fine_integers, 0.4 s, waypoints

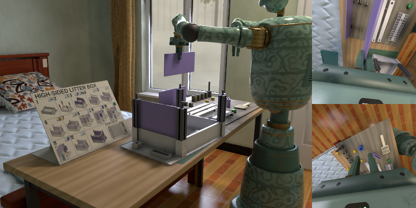R 481 -234 1133, 0 0 -100, -100 0 0, 24. L 490 330 1137, 1 0 -100, -99 -17 -1, 5. Base. Camera -746 1544 1265, 75 -62 -23, -64 -77 0
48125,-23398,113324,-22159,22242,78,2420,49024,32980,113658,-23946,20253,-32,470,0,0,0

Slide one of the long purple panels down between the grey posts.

48109,-23423,113333,-22160,22242,65,2420,41160,46700,116106,-23981,20252,24,0,-1,6,2
